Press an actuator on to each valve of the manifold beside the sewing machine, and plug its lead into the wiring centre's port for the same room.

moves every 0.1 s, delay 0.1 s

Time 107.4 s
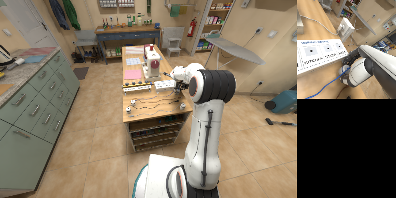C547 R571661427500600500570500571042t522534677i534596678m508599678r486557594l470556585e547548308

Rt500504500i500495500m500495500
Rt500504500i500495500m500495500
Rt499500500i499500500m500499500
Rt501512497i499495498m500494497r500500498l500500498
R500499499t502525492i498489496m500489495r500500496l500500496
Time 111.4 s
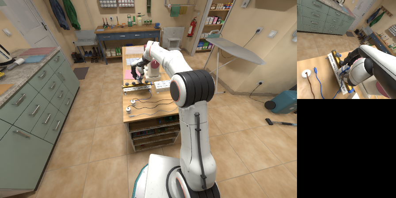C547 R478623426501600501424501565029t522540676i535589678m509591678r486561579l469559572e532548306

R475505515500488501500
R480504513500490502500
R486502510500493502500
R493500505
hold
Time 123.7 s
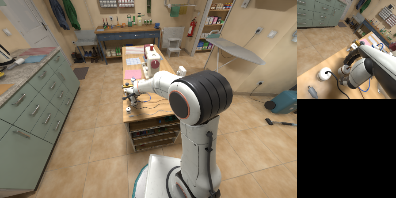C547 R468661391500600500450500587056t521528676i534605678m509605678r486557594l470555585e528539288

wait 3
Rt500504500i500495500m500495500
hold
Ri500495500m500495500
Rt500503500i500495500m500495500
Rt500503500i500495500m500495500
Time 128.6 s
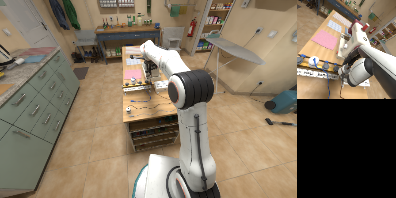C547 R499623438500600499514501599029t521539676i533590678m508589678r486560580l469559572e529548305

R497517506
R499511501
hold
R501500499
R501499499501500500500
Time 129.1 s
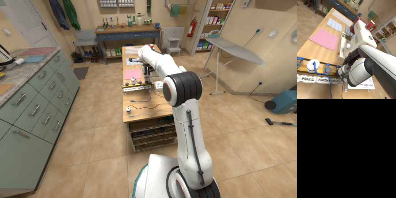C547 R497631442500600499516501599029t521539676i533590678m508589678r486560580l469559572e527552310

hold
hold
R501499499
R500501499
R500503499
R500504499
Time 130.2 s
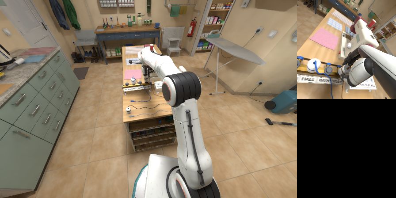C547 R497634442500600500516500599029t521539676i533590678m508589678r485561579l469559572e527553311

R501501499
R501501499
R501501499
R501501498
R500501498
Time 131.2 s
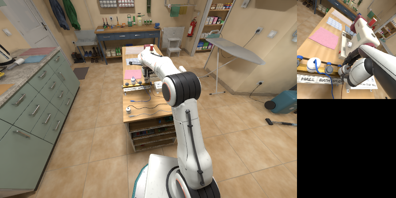C547 R497636443500600501517499599029t520539676i533589678m508589677r485561579l469559572e527553311

R500508498
R500509498
R500510498
R500499499
hold
hold
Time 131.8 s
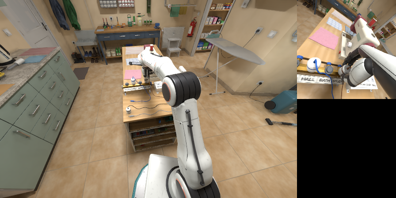C547 R496636443500600501517499599029t520539676i533590678m508589677r485561579l469559572e527553311

hold
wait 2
R501498498
R501496498
R501495498
R500494498
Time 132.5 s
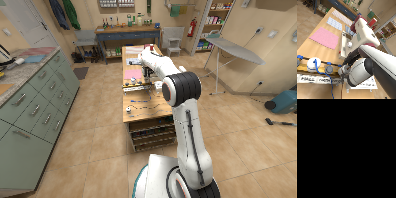C547 R497636442500600500517500599029t520539676i533590678m508589677r485561579l469559572e527553311

hold
R500494499
hold
hold
hold
R501498499
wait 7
R501499499t503524493i498488497m500489496
Rt501507499i500496499m500497499
Rt500499500i500501500m500501500
Rt500499500i500501500m500501500
Rt500499500i499502500m500502500
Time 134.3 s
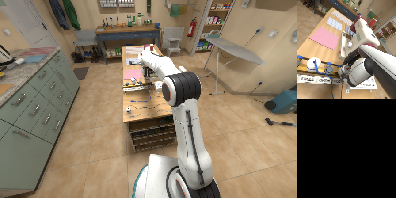C547 R497636443500600501517499599031t521537676i534590678m508589678r485561579l469559572e527553311

Rt500499500i500502500m500502500
Rt500495500i500507500m500508500r500499502l500499502
Rt501489500i500512500m500514500r500498506l501498505
Rt501491500i500511500r500498505l502496506
Rt501496500r500498509l501498507
Rt500501500
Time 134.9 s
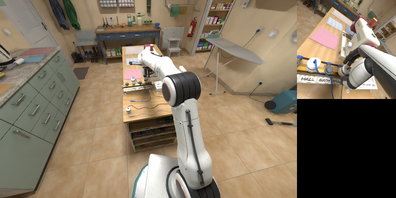C547 R497636442500600500517500599057t521526677i533604678m508605678r486558585l470556578e527553311

Rr500499506l500500505
hold
Rr500500503
Rl501500501
hold
Rl500500501
R501496498
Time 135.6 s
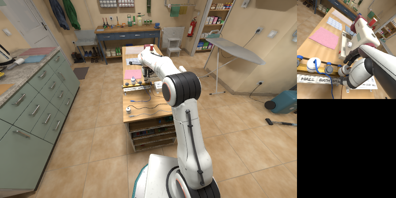C547 R497636442500600500517500599056t521528677i534605678m508605678r486557594l470556584e527553311

R500487498
R500476498
R498467497
R497462495
R497457493500498500500
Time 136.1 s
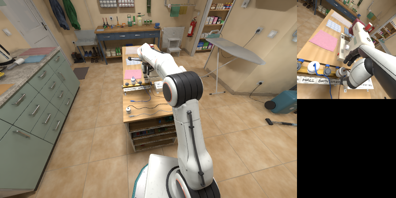C547 R496627442500600501517499599056t521528677i534605678m508605678r486557594l470556585e527552309

R498459489500495500500
R494476480499490500500
R489492470499486500500
R486502465500484500500
R486503464500484500500
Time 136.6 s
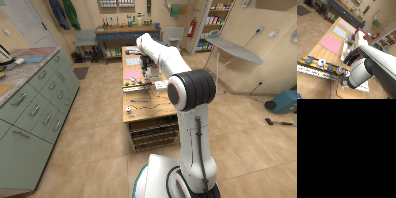C547 R492613432500600501500499600056t521528677i534605678m508605678r486557594l470556585e529545301

R486503464499484501500
R485503464499484501500
R484502464499484501500
R483502464499484501500
R483502465499483501500
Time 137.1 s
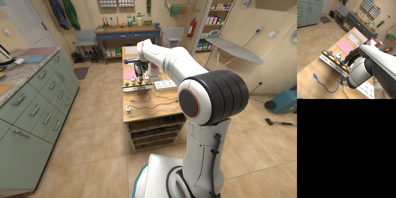C547 R484614415500600501473499596056t521528677i534605678m508605678r486557594l470556585e533537287

R483502466499483500500
R484501465499484501500
R485502463499485501500
R484509462499486501500
R482518463499487501500
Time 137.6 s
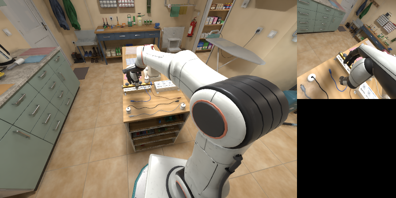C547 R473616394500600502443499582056t521528677i534605678m508605678r486557594l470556585e536533276

R481525464498488500500
R481527466499489500500
R482528467499489501500
R485529469499490501500
R490530479499494501500
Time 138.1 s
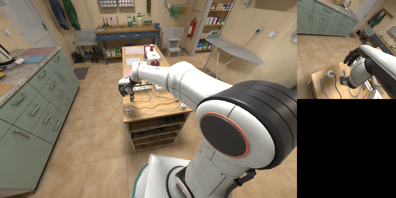C547 R463629377501600501427500569056t521528677i534605678m508605678r486557594l470556585e536532270

R494532489499497501500
R498528495
R500520497
R501509498
R501502499
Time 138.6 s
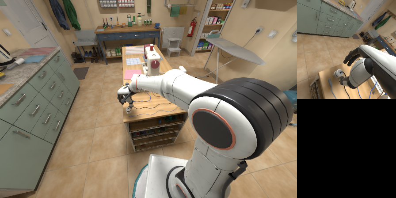C547 R460644371500600500423500564056t521528677i534605678m508605678r486557594l470556585e534533273

hold
hold
R502504500
R502510500500499500500
R502518501
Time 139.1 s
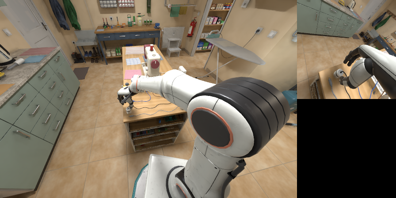C547 R460646371500600500423500564056t521528677i534605678m508605678r486557594l470556585e534533274

R501522501
R500524501
R500523500
R500518500
R500514500
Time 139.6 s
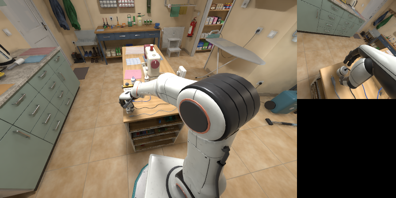C547 R460658372500600500423500563056t521528677i534605678m508605678r486557594l470556585e531535280

R501506499
hold
R501498499
hold
Rt500503500i500497500m501497500
Rt500505500i500495500m501495500
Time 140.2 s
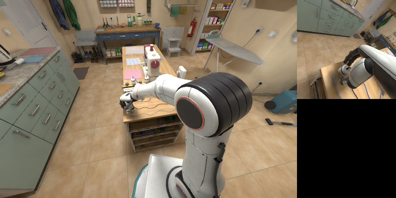C547 R460661372500600500423500563056t521528677i534605678m508605678r486557594l470556585e530536282

Ri500495500m500495500
Rt500504500i500495500m500495500
Rt500504500i500495500m500495500
Rt500504500i500495500m500495500
Rt500504500i500495500m500495500
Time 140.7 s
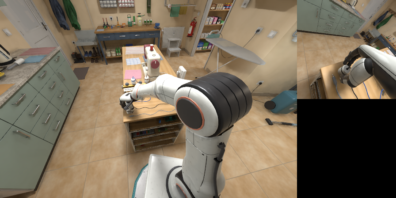C547 R460661372500600500423500563043t521534677i533598678m509598678r486557594l470556585e530536281

Rt500504500i500495500m500495500
Rt500504500i500495500m500495500
Rt500499500i500495500m500495500
Rt500501500i500499500m500499500
Rt501515497i499494498m500495498r500500498l501500498
Rt502529492i498489496m499490495r500500496l501500496
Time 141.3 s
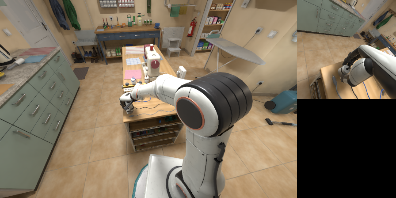C547 R460661372500600500423500563033t521536677i534590678m509590678r486557594l470556585e530536281

Rt503536488i498484494m499485493r500500496
Ri498483494r500500496l501501496
R501498500t504534488i497482494m499484493r500500496l501501496
R501492500r500501496
R503485500r500501496l500501497
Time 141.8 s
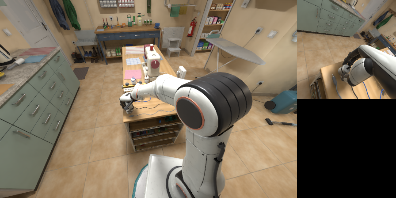C547 R460661372500600500423500563029t521540676i534591678m509590678r486557589l470556580e530536282

R505477501500501500500r500501496l500501497
R509473503500502500500
R515472508500505500500r500501496l500501497
R522474512500508500500
R525476515500510500500
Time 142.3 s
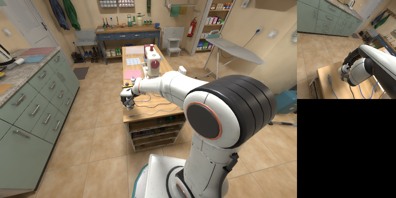C547 R463651373500600500424499565029t521540676i533591678m508590677r486558583l470558575e534533276

R527477517500510500500t503534489r499502498l500501499
R530477518500511499500
R532476519500511499500
R529476520500511499500
R526475522500511499500
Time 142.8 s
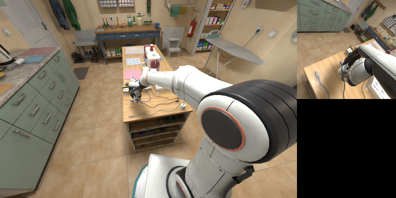C547 R477638382499600500438499579029t521540676i533591678m508590677r485560580l469559572e538532271

R519476526500512499500
R512478531500512499500
R506482536500512499500
R503485539501511499500
R502486538501511499500
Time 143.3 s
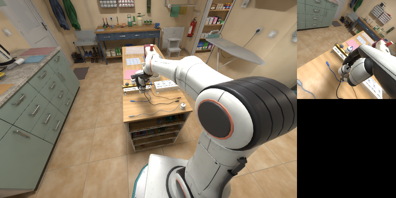C547 R487626399499600499459500591029t521540676i533591678m508590677r485560580l469559572e537533276

R501485537501511500500
R500485536501511500500
R499488535501511499500
R495494536502510499500
R491500537502508500500
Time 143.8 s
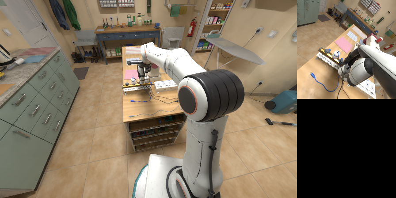C547 R488619417499600499476501597029t521540676i533591678m508590677r485560580l469559572e533539291

R488504537501506500500
R488507536501505500500
R491516525502504500500
R496523513502502500500
R498522504
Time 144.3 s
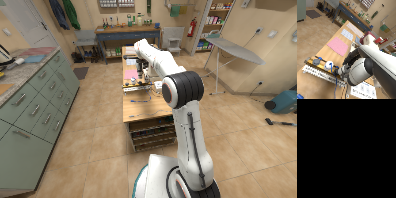C547 R483621437500600499490501599029t521540676i533591678m508590677r485560580l469559572e526551308

R498516500
R499508499
hold
hold
hold
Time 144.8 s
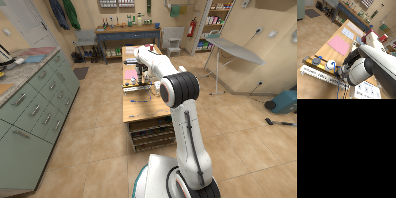C547 R482630439500600500491500600029t521540676i533591678m508590677r485560580l469559572e525552309

hold
R500500498
R499502498
R499503499
R500504499
R501504499
